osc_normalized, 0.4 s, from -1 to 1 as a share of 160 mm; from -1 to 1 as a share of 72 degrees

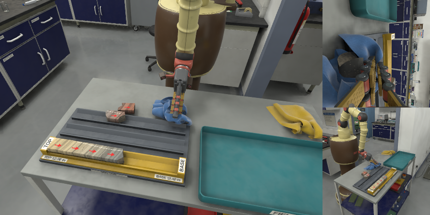R 564 -8 62, 91 -2 -41, 41 -1 91, 2. Base. Camera 1110 5 583, -74 -9 -67, -15 99 3

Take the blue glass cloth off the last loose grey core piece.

[0.030, -0.003, -0.003, 0.000, 0.000, 0.000, 1.00, 0.000, 0.000, 0.000]
